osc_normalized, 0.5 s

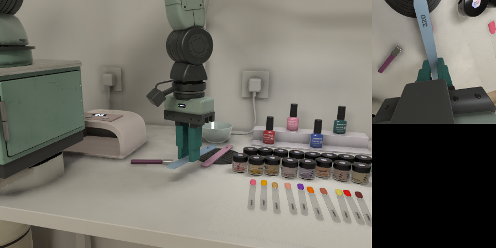R 359 98 50, 0 0 -100, 94 -33 0, 18. Camera 535 -553 282, -26 93 -24, 96 27 0

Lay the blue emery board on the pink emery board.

[0.126, 0.655, -0.049, -0.001, 0.000, -0.556, 1.00]
